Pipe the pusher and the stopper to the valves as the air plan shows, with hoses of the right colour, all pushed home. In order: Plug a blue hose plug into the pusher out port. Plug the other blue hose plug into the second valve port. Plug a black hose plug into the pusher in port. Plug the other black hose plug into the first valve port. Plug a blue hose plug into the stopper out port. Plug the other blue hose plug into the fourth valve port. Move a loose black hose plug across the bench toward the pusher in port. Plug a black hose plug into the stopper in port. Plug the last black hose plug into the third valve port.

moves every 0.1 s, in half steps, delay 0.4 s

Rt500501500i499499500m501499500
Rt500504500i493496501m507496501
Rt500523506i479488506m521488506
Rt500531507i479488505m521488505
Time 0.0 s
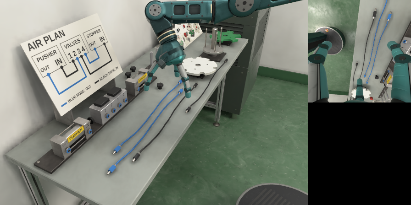C534 R509615452500600500437500577147t500416653i573542653m427542653e563548462

Rt500531505i479488503m521488503
Rt500535499i479488501m521488501
Rt500538493i479488499m521488499
Rt500537487i479488497m521488497
Rt500535482i484491496m516491496
Rt500531478i489494496m511494496
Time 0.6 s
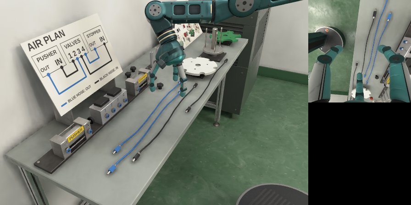C534 R509615452500600500437500577097t500446659i551529658m449529658e563548462

Rt500526477i494496497m506496497
Rt500521479
Rt500517481
Rt500511482
R500494500t500506489e500494500
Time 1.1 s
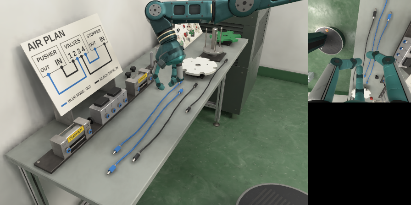C534 R509615452500600500437500577021t500503640i524514654m476514654e563548462

R500480500t500501494e500480500
R500462500t500500496e500468500
R500454500t500499496e503466500
R503454500t500500496e500462500
R503464500e500456500
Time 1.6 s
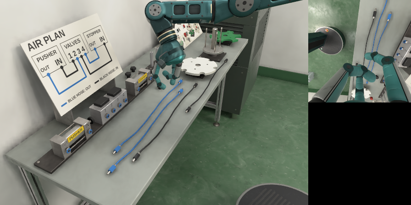C534 R509615452500600500437500577034t500529610i521512653m479512653e563548462

R500480500e502464499
R500494500
R500500500
Rt500500501
hold
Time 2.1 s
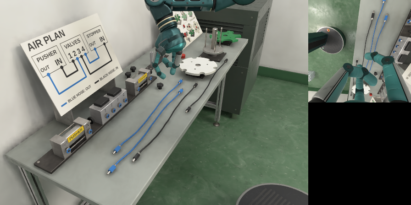C534 R509604452500600500437500577034t500529604i521512653m479512653e563538462

Rt500500502
Rt500500502 B500500503
B500500511
B500500523
B500500534
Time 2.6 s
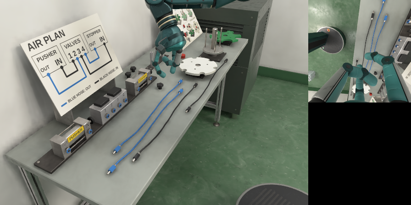C534 R509604452500600500437500577034t500529604i521512653m479512653e563536462

R499500496 B500500544
B500500553
B500500561
B500500567
R502498499 B500500573
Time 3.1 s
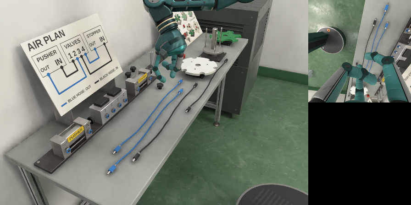C534 R509604441500600500431500572034t500529606i521512653m479512653e562536456

B500500578
B500500581
B500500582
B500500583
R500500500 B500500581
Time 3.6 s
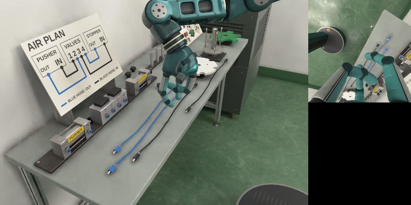C534 R513603405500600500416500554034t500529606i521512653m479512653e561537434

B500500578
B500500574
B500500569
B500500562
B500500554
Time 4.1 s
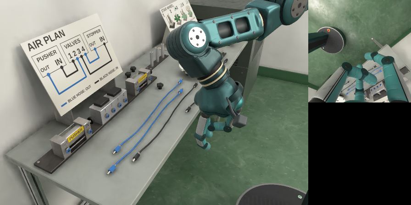C534 R531604363500600500404500527034t500529606i521512653m479512653e568536406

R500500503 B500500544
B500500535
B500500524
R497498502 B500500514
B502500504
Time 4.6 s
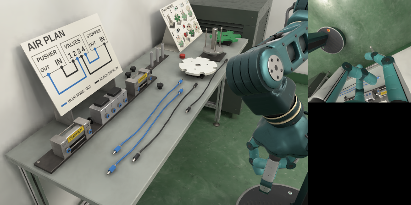C534 R552604336500600500400500504034t500529606i521512653m479512653e579536385

R497500502 B508500499
B518500496
B529500495
B540500494
B548500493
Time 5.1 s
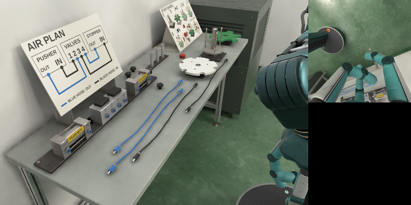C534 R559603330500600500400500498034t500529606i521512653m479512653e584536379

B555499491
B561499490
B566499491
B569500492
B570499490
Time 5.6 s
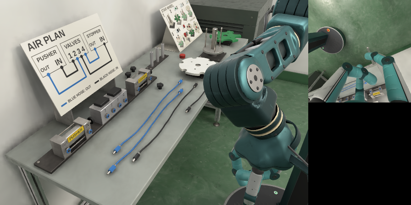C534 R537604332500600500400500500034t500529606i521512653m479512653e566536380

B570499489
B568499490
B564500493
B559500492
B552500492
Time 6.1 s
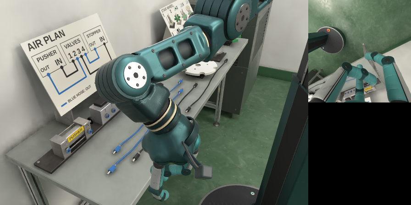C534 R497604337500600500400500504034t500529606i521512653m479512653e529536383

B544500492
B534500495
B525500496
B515500498
hold
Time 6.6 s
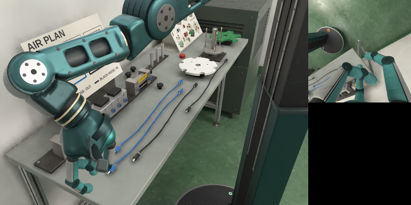C534 R462604341500600500400500506034t500529606i521512653m479512653e495536387

hold
hold
hold
hold
hold
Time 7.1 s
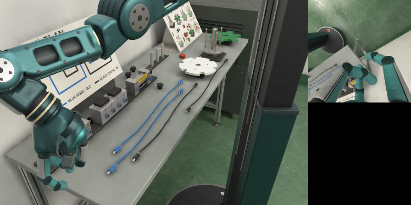C534 R452604343500600500400500507034t500529606i521512653m479512653e482536389

hold
hold
hold
R478528511491492509500
R453560524483482517500
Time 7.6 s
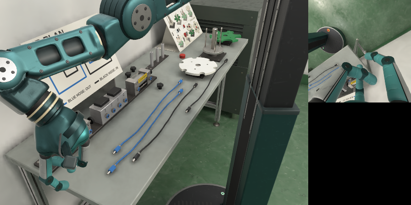C534 R453604343500600500400500507034t500529606i521512653m479512653e483536389

R437590545476470525500
R433600560473462531500
R447604580474458536500
R463596593478454538500
R487586605484450539500
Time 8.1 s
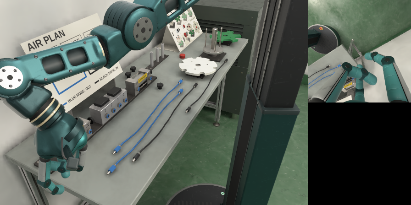C534 R447612346492599492400492499034t500529606i521512653m479512653e483543392

R507574613488446538500
R532562620496446535500
R551548623500446532500
R568534619505448528500
R577528615509452523500
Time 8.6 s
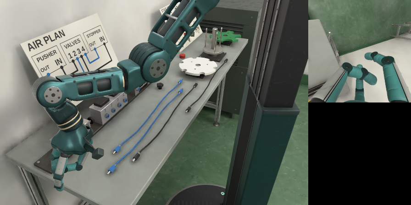C534 R436636369471589464416459464034t500529606i521512653m479512653e492576414

R568536599512464516500
R551552582510474507500
R526564557506486501500
R511566539503496498500
R502552523503500498500
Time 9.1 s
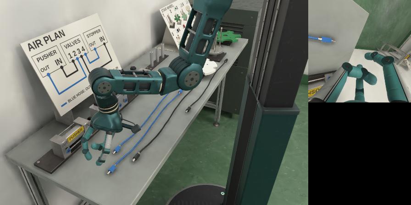C534 R452647400470583452453444432034t500529606i521512653m479512653e519596437

R503534515503500498500
R503516508
R502504503
hold
hold
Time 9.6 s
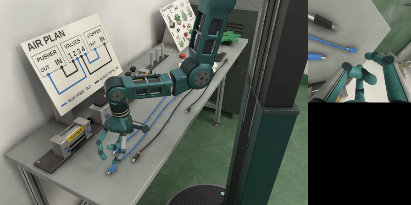C534 R457662412474584453460446426034t500529606i521512653m479512653e529599442

R498522504499502498500
R496542508
R497546507
R500538503
R501528502
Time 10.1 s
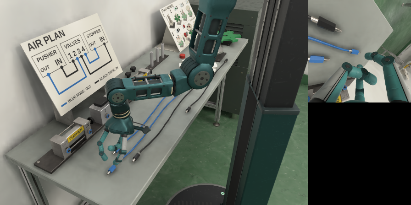C534 R458663412474585454459447426034t500529606i521512653m479512653e529599442

R501518502
R500508500
hold
R500500500
hold
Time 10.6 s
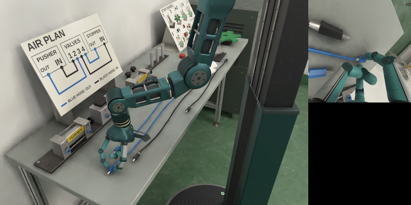C534 R457674414474585453458447426034t500529606i521512653m479512653e527599442

Ri492495500m508495500
Ri483490492m517490492
Ri482490490m518490490
Ri483490489m517490489
Ri483490489m517490489
Ri483490489m517490489
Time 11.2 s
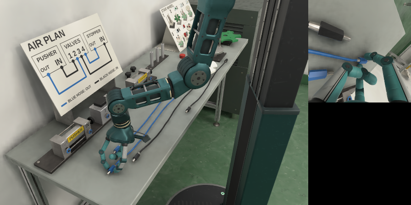C534 R457674414474585453458447426029t500529606i517510653m483510653e527599442

hold
Rt500500499
Rt500500498
hold
hold
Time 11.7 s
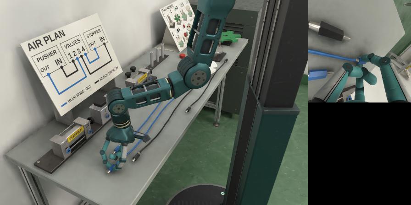C534 R457674414474585453458447426021t500529606i512507650m488507650e527599442

hold
R499484498498502501500
R494464499497504502500
R476438500492520506500
R455422503489540508500
R446426504487556507500
R446444504491564504500
R454468501494568499500
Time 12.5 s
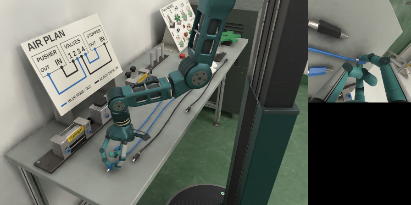C534 R457671414473584453458446427021t500529604i512507650m488507650e528599442

R463488500495568493500
R467496499494568492500
R469498498494568495500
R469500498494568495500
R467502499493568493500
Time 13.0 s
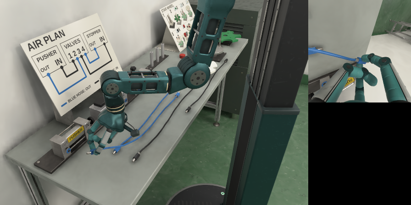C534 R444655415449579467432439460021t500529604i512507650m488507650e526598442

R464508501491566491500
R461516504490560490500
R464532508491538484500
R470544514492516481500
R479540512494502485500
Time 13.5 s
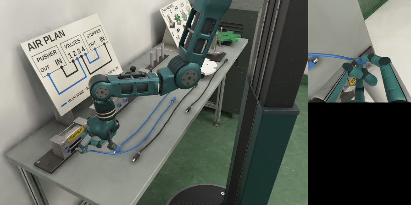C534 R435655415442582497419443511021t500529604i512507650m488507650e517596438

R489526508496498491500
R496510505
R500502500499500498500
hold
R500500500
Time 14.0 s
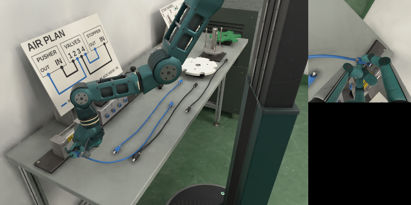C534 R427663418454589508419455538021t500529604i512507650m488507650e502589436

R500500503500502500500
R499500506500512500500
R496500508499520498500
R494500509499520498500
R491498509497514500500
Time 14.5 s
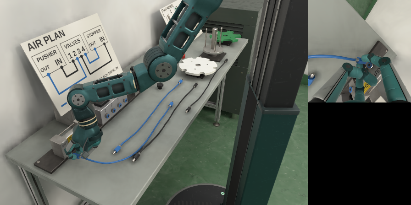C534 R427665418456590506418457539021t500529604i512507650m488507650e500588436

R489500508
R487500509
R487498507
R487498507
R485496506497500502500
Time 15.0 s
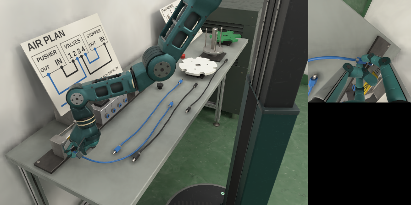C534 R426665420458590511424458549021t500529604i512507650m488507650e498587436

R481496508495500506500
R478496511489500508500
R478496511487500509500
R475494510490500510500
R474494511
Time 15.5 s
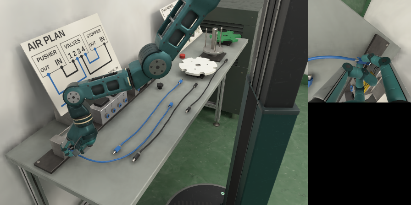C534 R423665421458590510424459550021t500529604i512507650m488507650e496585437

R473494507509502499500
R472496505521502492500
R471496504528502487500t500500501
R475496503526500489500
R481494504509500499500t500500501
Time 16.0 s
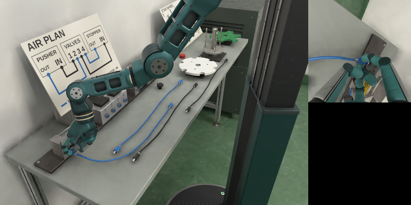C534 R422665422454589503425460553021t500529604i512507650m488507650e497586439

R485496506491500509500t500500501
R492498506487500512500t500500501
R498500504490500510500
R504502502495500506500
R506502501
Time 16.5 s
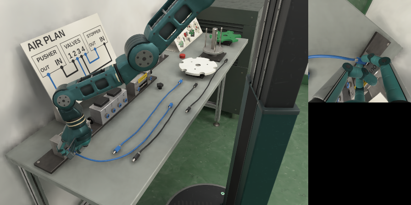C534 R421665423463591518422459547021t500529605i512507649m488507650e486577434

R506502501
hold
hold
Ri509505499m492505499
hold
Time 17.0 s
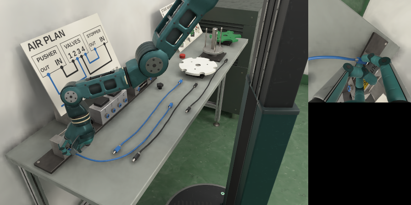C534 R421665423458590511424458550021t500529606i512507650m488507650e494584437

Ri508505498m492505498
Ri509505500m490506500
Ri503502502m496502502
Rt500500499i500500504m499500504
Rt500500498i497498503m503498503
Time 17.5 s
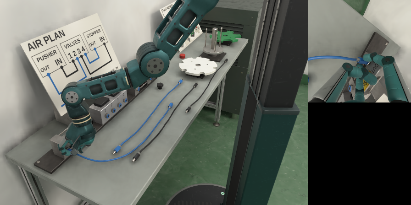C534 R422665423458590512424458550030t500529606i518511649m483510648e494584437

Rm503498503
Ri498499501m502499501
Rt500500501
hold
Rt500500502
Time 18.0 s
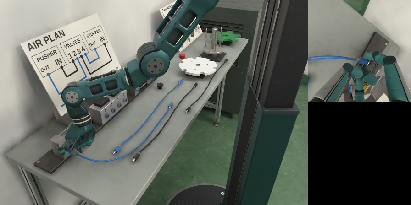C534 R422665423458590512424458550036t500529605i522512652m478512651e494584437

R500498500
R503482498502500503500
R510466493506500508500
R534454483508502514500
R560450474511506519500
R583460499512518516500
R594476539510532510500
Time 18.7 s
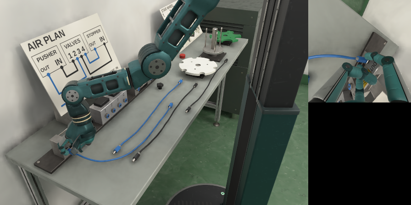C534 R422662423456589513425456550034t500529606i520512653m480512652e495585437

R594492573507542503500
R591500590503548498500
R586502596502550496500
R586502596501550494500
R585502594503548493500
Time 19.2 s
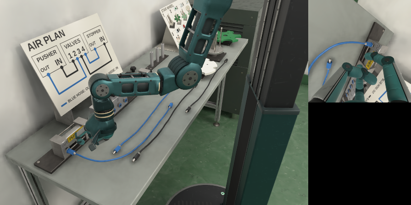C534 R440652425450582528439444556034t500529606i520512653m480512652e519596438

R585502594504548495500
R586502596502548496500
R586502596499550496500
R584502597501550494500
R584502597501548494500
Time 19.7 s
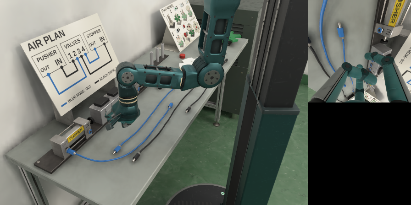C534 R464653450470583547467445577034t500529606i520512653m480512652e539600445

R584502597501548494500
R584502597499548496500
R583504596499546496500
R579508593499544496500
R566524578500532497500
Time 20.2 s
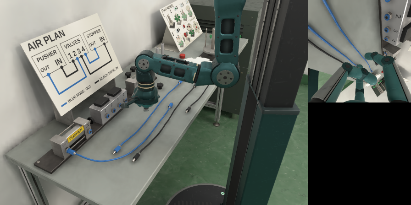C534 R487653476496584553501447585034t500529606i520512653m480512652e553600444

R550540560500520497500
R532540541
R517532524
R507518510
R502508503
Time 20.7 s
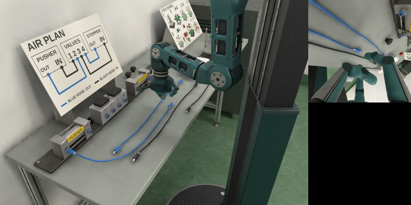C534 R508657498517585549529448580034t500529606i520512653m480512652e551600439

hold
R500500500
hold
R497516500
R494538502503500500500
